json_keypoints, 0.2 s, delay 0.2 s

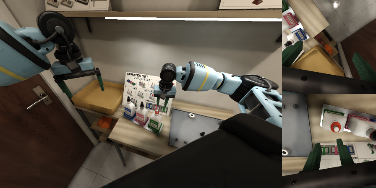R 428 -295 228, 1 0 -100, 46 89 0, 34. L 467 61 404, 0 0 -100, 0 100 0, 110. Base. Camera 108 -32 640, 71 -28 -65, -37 -93 0
{"right": {"points": [427.2, -294.9, 348.0, 415.5, -318.7, 227.9, 440.4, -270.7, 228.1]}, "left": {"points": [466.8, 61.0, 524.4, 466.8, 125.7, 404.2, 467.0, -4.3, 404.6]}, "base": [0.0, 0.0, 0.000]}

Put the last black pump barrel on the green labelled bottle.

{"right": {"points": [362.0, -380.1, 297.3, 349.6, -404.1, 177.3, 374.6, -356.1, 177.3]}, "left": {"points": [466.9, 61.1, 524.6, 467.0, 125.8, 404.5, 467.1, -4.2, 404.8]}}
